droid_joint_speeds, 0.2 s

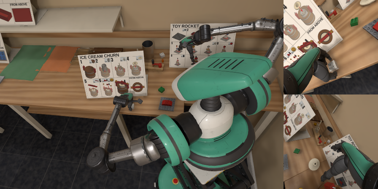R joints -5 125 34 129 93 -59 63, 457 -196 273, 0 0 -100, 100 0 0, 96, tips 15 -12 123, 21 106 124, 4 106 125, -13 107 122, -28 104 102. L joints 52 64 -57 115 60 -52 14, 500 188 22, 0 0 -100, -82 57 0, 30, tips 15 -16 124, 15 -77 125, 6 -44 74, -10 -40 66, -21 -39 59. Torso joints 206. Base. Camera -219 371 1076, 57 -21 -79, -49 -86 -12

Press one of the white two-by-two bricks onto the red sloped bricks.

[0.00, 0.00, 0.00, 0.00, 0.00, 0.00, 0.00, 0.00, 0.000, 0.000, 0.000, 0.000, 0.000, 0.000, 0.000, 0.000, 0.000, 0.000, 0.000, 0.000, 0.000, 0.000, 0.000, 0.00, 0.00, 0.00, 0.00, 0.00, 0.00, 0.00, 0.73, 0.001, -0.020, 0.000, 0.002, 0.021, -0.001, 0.000, 0.000, 0.000, 0.000, 0.000, 0.000, 0.000, 0.000, 0.000, 0.000, 0.000, 0.000, 0.00]
